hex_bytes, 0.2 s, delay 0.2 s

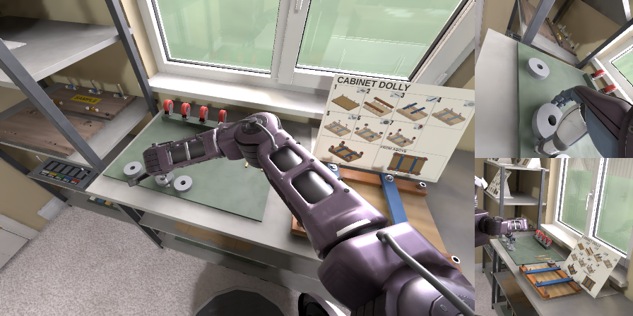R -251 536 381, 1 100 0, -50 0 87, 65, tips 13 1 105, 20 79 106, 5 78 105, -8 34 55, -18 33 50. Base. Head -15 49. Camera 558, 0 75 66, 100 0 0

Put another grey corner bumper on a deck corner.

8008008008008008005B68008278008007F28007FF7C7800800800800800800800800800800800800
